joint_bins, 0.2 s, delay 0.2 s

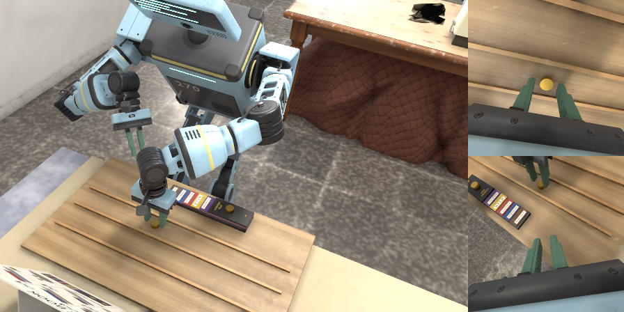R joints 90 25 -49 130 -128 96 33, 479 -31 865, 45 46 -77, 71 -70 0, 16. L joints 137 17 -112 69 -73 77 47, 631 114 793, 0 0 -100, -3 -100 0, 38. Torso joints 270. Camera 1271 534 1723, -71 -23 -67, -38 92 8

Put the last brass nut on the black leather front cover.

128 128 128 128 128 128 128 37 127 128 128 128 128 127 128 88 128
